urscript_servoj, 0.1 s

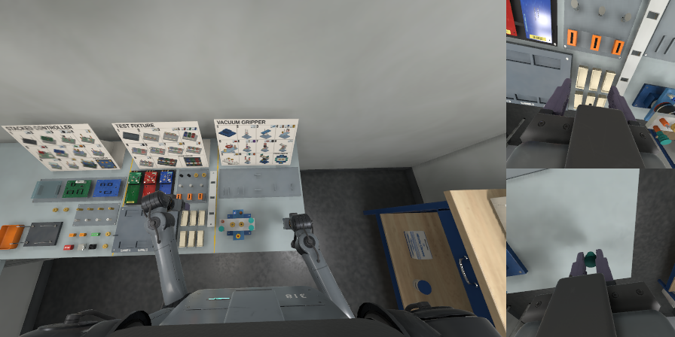R joints -32 5 -14 105 10 -72 5, 210 -190 71, 0 0 -100, 0 -100 0, 22. L joints -18 -7 21 110 -1 -91 -21, 299 349 155, 0 0 -100, 0 -100 0, 71. Torso joints 726. Base. Camera 212 -2 981, 31 -1 -95, -3 -100 0
servoj([-0.5641, 0.0928, -0.2492, 1.8368, 0.1791, -1.2588, 0.0886]) # right
rq_move(196) # right
servoj([-0.3153, -0.1296, 0.3670, 1.9269, -0.0133, -1.5856, -0.3744]) # left
rq_move(63) # left
set_torso([0.726])
set_base([0.000, 0.000, 0.0000])

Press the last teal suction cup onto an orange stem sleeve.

servoj([-0.5505, 0.1838, -0.3853, 1.9714, 0.2807, -1.3867, 0.1446]) # right
rq_move(221) # right
set_base([0.000, 0.000, -0.0001])
